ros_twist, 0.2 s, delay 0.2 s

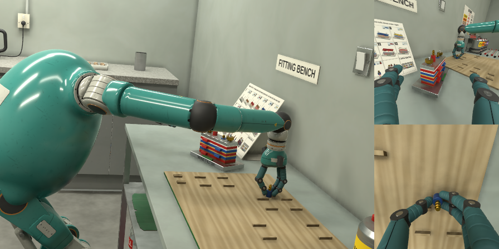R 576 -515 31, 0 0 -100, 97 -25 0, 11, tips 0 -15 146, 12 13 147, -12 13 147. L 556 10 129, 42 -90 -9, -91 -42 0, 126, tips 0 75 145, 12 -74 147, -12 -74 147. Base. Camera -487 -1551 583, 55 80 -24, 84 -54 11

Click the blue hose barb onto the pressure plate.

right_twist: {linear: {x: 0.005, y: -0.001, z: 0.001}, angular: {x: 0.00, y: 0.00, z: 0.00}}
right_gripper: {position: 0.000}
right_thumb: {thumb_x: 0.000, thumb_y: 0.030, thumb_z: -0.010}
right_index: {index_x: 0.000, index_y: -0.021, index_z: -0.006}
right_middle: {middle_x: 0.000, middle_y: -0.025, middle_z: -0.006}
left_twist: {linear: {x: 0.000, y: 0.000, z: 0.000}, angular: {x: 0.00, y: 0.00, z: 0.00}}
left_gripper: {position: 0.126}
left_thumb: {thumb_x: 0.000, thumb_y: 0.000, thumb_z: 0.000}
left_index: {index_x: 0.000, index_y: 0.000, index_z: 0.000}
left_middle: {middle_x: 0.000, middle_y: 0.000, middle_z: 0.000}
cmd_vel: {linear: {x: 0.000, y: 0.000}, angular: {z: 0.00}}
